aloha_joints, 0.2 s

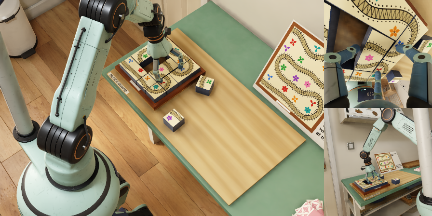R joints -25 35 101 -25 46 134, 443 151 67, 1 -27 -96, 0 -96 27, 93, tips 0 -54 146, 47 27 146, -47 27 146. Torso joints 265. Base. Camera -105 -651 1345, 28 45 -85, 78 -62 -7
[-0.438, 0.603, 1.758, -0.433, 0.808, 2.339, 0.65, 0.000, -0.054, 0.146, 0.047, 0.027, 0.146, -0.047, 0.027, 0.146, 0.265, 0.000, 0.000, 0.000]

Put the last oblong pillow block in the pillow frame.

[-0.434, 0.602, 1.760, -0.433, 0.806, 2.335, 0.65, 0.000, -0.054, 0.146, 0.047, 0.027, 0.147, -0.047, 0.027, 0.147, 0.265, 0.000, 0.000, 0.000]
